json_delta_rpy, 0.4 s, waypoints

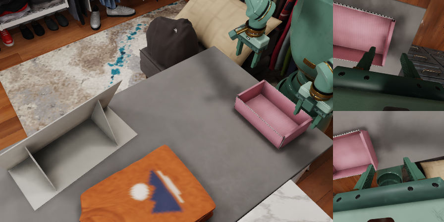R 483 -81 176, -1 -2 -100, 0 -100 2, 70. L 490 218 130, 1 0 -100, 1 100 0, 61. Base. Camera 1216 447 925, -36 -51 -78, -82 57 0

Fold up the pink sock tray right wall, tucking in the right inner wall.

{"right": {"position": {"x": -0.2, "y": -0.2, "z": -0.2}, "rotation": {"roll": -0.1, "pitch": 0.0, "yaw": 0.0}}, "left": {"position": {"x": -7.0, "y": 21.2, "z": 40.2}, "rotation": {"roll": 0.2, "pitch": 0.3, "yaw": 0.0}, "grip": 0.63}, "base": {"forward": 0.0, "left": -0.1, "turn_left": 0.0}}
